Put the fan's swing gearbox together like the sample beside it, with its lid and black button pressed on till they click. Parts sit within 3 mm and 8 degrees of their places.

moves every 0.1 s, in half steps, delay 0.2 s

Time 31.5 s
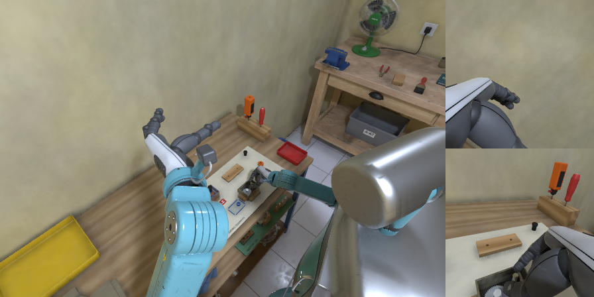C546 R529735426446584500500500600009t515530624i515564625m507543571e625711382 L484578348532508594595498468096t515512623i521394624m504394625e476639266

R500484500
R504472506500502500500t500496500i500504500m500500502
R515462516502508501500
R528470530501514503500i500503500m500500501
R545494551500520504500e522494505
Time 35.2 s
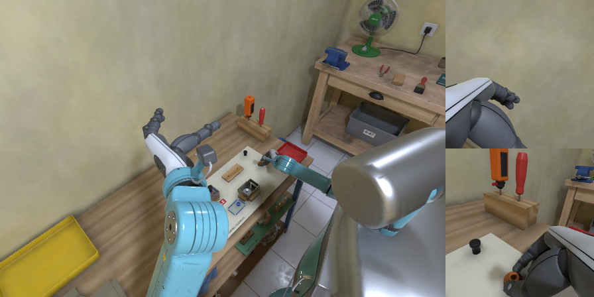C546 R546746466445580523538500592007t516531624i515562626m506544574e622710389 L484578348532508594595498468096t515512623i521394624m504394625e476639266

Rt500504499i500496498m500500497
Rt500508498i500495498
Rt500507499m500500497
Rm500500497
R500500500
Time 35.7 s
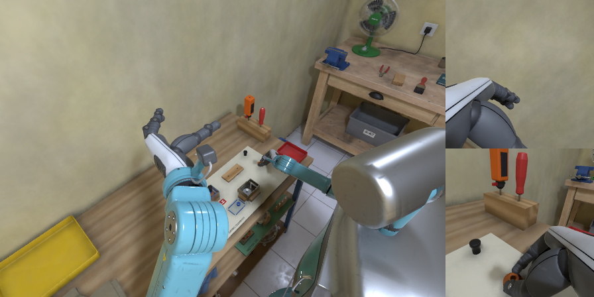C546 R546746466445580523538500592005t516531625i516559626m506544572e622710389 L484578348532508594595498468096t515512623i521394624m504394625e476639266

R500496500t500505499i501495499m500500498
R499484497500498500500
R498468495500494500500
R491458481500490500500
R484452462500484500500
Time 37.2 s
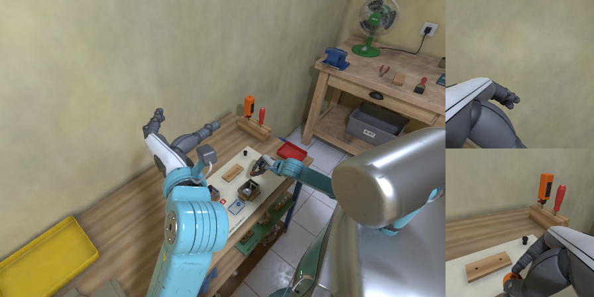C546 R532724432440580502504500600004t516532625i516559626m506544570e627710387 L484578348532508594595498468096t515512623i521394624m504394625e476639266

R498520495
R502510501
hold
hold
hold
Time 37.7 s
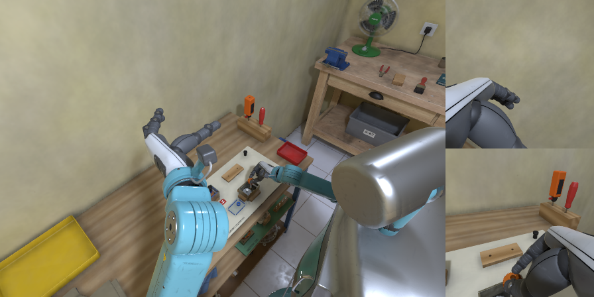C546 R530728426440580499497500600004t516532625i516559626m506544570e628710385 L484578348532508594595498468096t515512623i521394624m504394625e476639266

R500502500
R499506502
R499510502
R500510500
R501512498
R500512500
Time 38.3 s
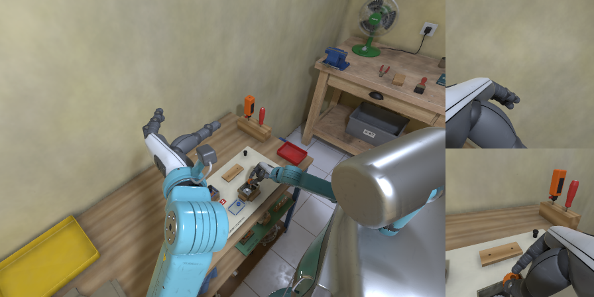C546 R530729427440580499497500600004t516532625i516559626m506544570e628710385 L484578348532508594595498468096t515512623i521394624m504394625e476639266

R500512500
R500510500
R500510500
R500512500
R500512500
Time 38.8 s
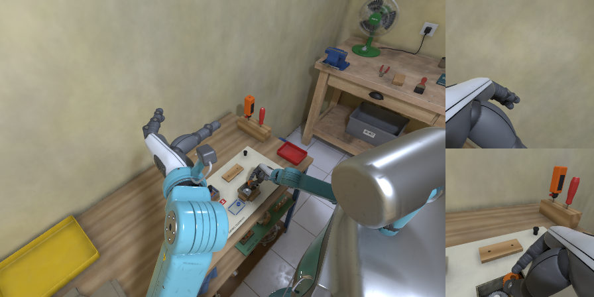C546 R530732427440580499497500600004t516532625i516559626m506544570e629710384 L484578348532508594595498468096t515512623i521394624m504394625e476639266

R500512500
R500510500
R500510500
R500510500
R500512500
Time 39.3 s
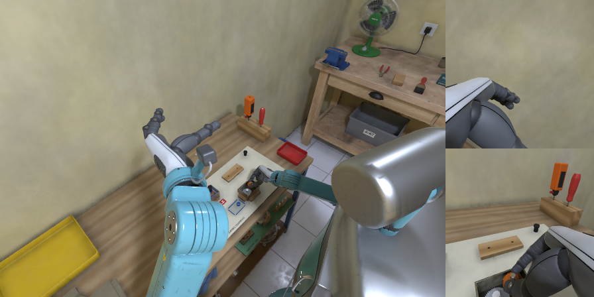C546 R530735427440580499498500600004t516532625i516559626m506544570e629710383 L484578348532508594595498468096t515512623i521394624m504394625e476639266

R500512500
R500510500
R500510500
R500512500
R500510500
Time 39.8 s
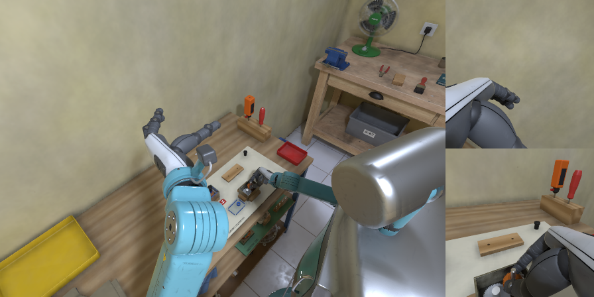C546 R530738427440580499497500600004t516532625i516559626m506544570e629710382 L484578348532508594595498468096t515512623i521394624m504394625e476639266

hold
hold
R500500500t500503499i500497499
Rt500501500i500499500
Rt500499500i500501500
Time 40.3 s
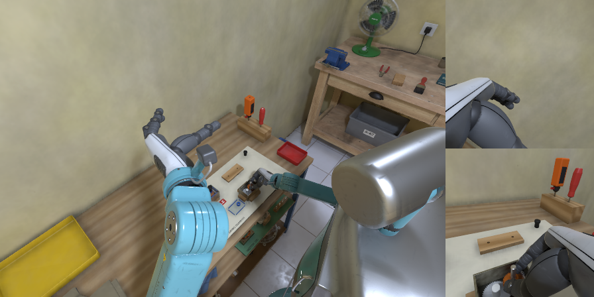C546 R530739427440580499497500600004t516532625i516559626m506544570e629710381 L484578348532508594595498468096t515512623i521394624m504394625e476639266

Rt500498500i500501500
Rt500498500i500502500
Rt500497500i500503500
Rt500494500i499507500m500500501
R500498500t499495499i499505499m500500502
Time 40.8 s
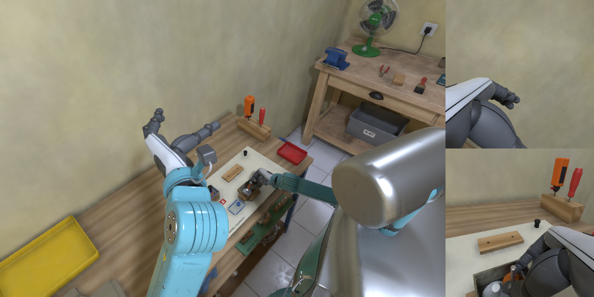C546 R530739427440580499497500600007t516530625i516561626m506544570e629710381 L484578348532508594595498468096t515512623i521394624m504394625e476639266

Rt499499499m500500502
Rt500502500m500500502
R500496500m500500502
R500482500t500502500
R500466500500498500500t500496500i500505500m500500501
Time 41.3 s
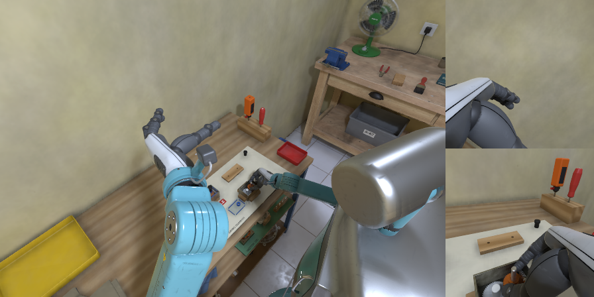C546 R530739426440580499498500600013t515526624i515566625m506544572e629710381 L484578348532508594595498468096t515512623i521394624m504394625e476639266

R499454502500494496500t500490500i500510500e497492531
R495452498500488489500t500484500i500515500e492490547
R488462488501478483500t500482500i500517500
R480478480501470478500t500485500i500514500
R474492475504468476500
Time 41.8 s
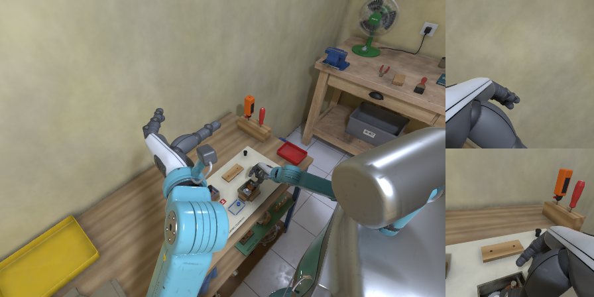C546 R530730426443582496493500600026t515519625i515575625m506544574e628709387 L484578348532508594595498468096t515512623i521394624m504394625e476639266

R473502472506468476500
R474508471506468476500
R476512471508468477500
R475514473510468478500
R475518473510468478500
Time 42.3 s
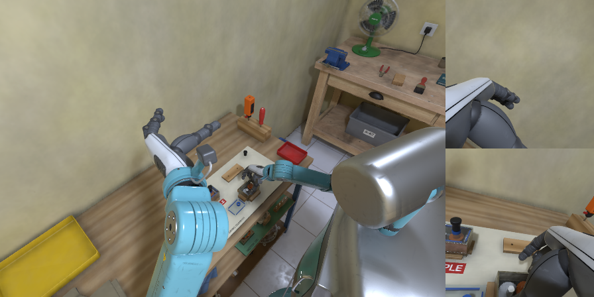C546 R524729419464592487466500594048t515504625i515589625m506544574e620707398 L484578348532508594595498468096t515512623i521394624m504394625e476639266

R477520472511468481500
R480524476513468482500
R483528479515468482500
R484528482515472482500
R490526489513476486500
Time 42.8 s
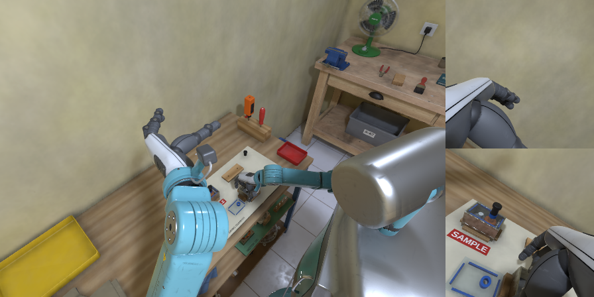C546 R519734412486599490440500580048t515504625i515589625m506544574e612705403 L484578348532508594595498468096t515512623i521394624m504394625e476639266

R494522493509480491500
R497516497505486494500
R499510497504492495500
hold
hold
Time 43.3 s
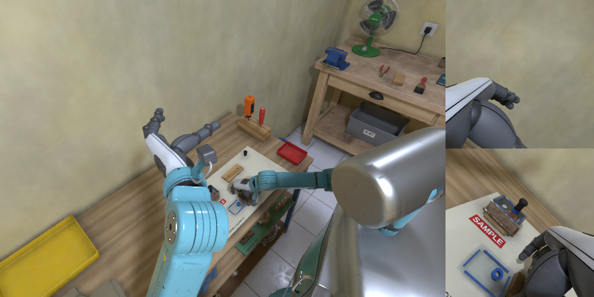C546 R517741410499600499425500566048t515504625i515589625m506544574e608704405 L484578348532508594595498468096t515512623i521394624m504394625e476639266

hold
Rm500500501
Rt500498500i501504500m499500508
Rt500492500i503510500m498507528
Rt500487499i505514499m498534546
Rt500487499i505509500m498556541
Ri503507499m498554522
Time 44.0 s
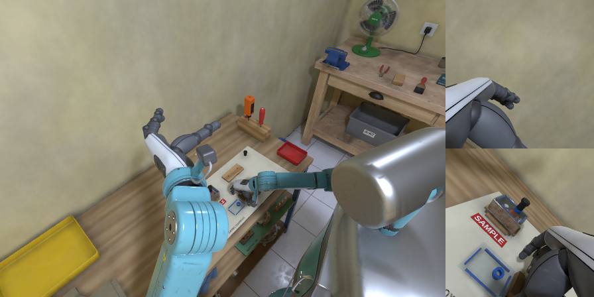C546 R517741410500600500424500565050t515503625i516592626m506544579e608704405 L484578348532508594595498468096t515512623i521394624m504394625e476639266

Rt500496499m501527504
Rm501513499
hold
R498500499t500504501i500496501m500496500
R495502496t500510501i500490501m500488500
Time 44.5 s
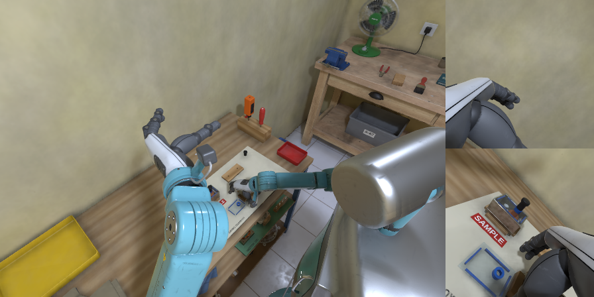C546 R517741410500600500424500565096t515488623i521605624m503601626e608704405 L484578348532508594595498468096t515512623i521394624m504394625e476639266

R493502492t500512501i500489500m500488500
R493502490500502500500t500512500i500492499m500495500
R493502490t500505500i500499499m500495500
R491504491t500501500i501500500m500499500
R491504491t500505501i500495501m500497500
